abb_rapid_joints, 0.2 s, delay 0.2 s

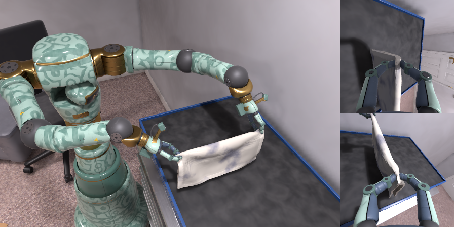R joints 83 -8 -70 63 62 -40 78, 498 247 1111, 44 78 -44, 89 -32 32, 1, tips 0 -6 93, 0 6 94. L joints 91 71 -70 68 -109 66 -4, 498 501 1112, 61 23 -76, 79 -8 61, 1, tips 0 7 94, 0 -5 93. Torso joints 412. Camera 904 80 1646, -71 25 -66, 35 94 -2
T_ROB_R: MoveAbsJ [82.8,-8.1,-69.6,62.8,61.9,-40.3,78.0], vmax, fine, tool0;
T_ROB_R: g_MoveTo 1.0;
T_ROB_R: Set_thumb [0.0,-5.6,93.4];
T_ROB_R: Set_index [0.0,6.3,94.2];
T_ROB_L: MoveAbsJ [90.6,70.7,-69.9,67.9,-109.2,66.3,-3.6], vmax, fine, tool0;
T_ROB_L: g_MoveTo 0.8;
T_ROB_L: Set_thumb [0.0,7.1,94.0];
T_ROB_L: Set_index [0.0,-4.7,93.1];
Set_torso [411.7];

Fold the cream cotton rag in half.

T_ROB_R: g_MoveTo 0.0;
T_ROB_R: Set_thumb [0.0,18.5,73.7];
T_ROB_R: Set_index [0.0,-26.4,61.6];
T_ROB_L: g_MoveTo 0.0;
T_ROB_L: Set_thumb [0.0,-17.9,74.0];
T_ROB_L: Set_index [0.0,27.5,60.9];
